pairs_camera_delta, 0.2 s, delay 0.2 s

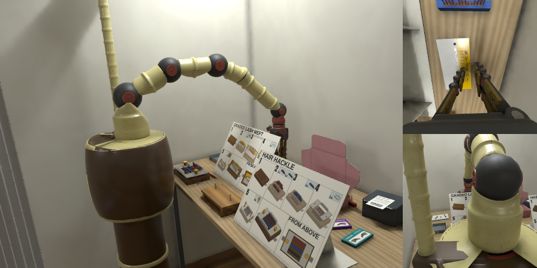R 425 144 1748, 9 96 25, 86 -20 46, 24. Base. Camera 662, -9 -96 -25

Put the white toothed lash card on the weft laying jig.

position x=+0 y=+7 z=+1 | base forward=+0 left=+0 turn_left=+0.0
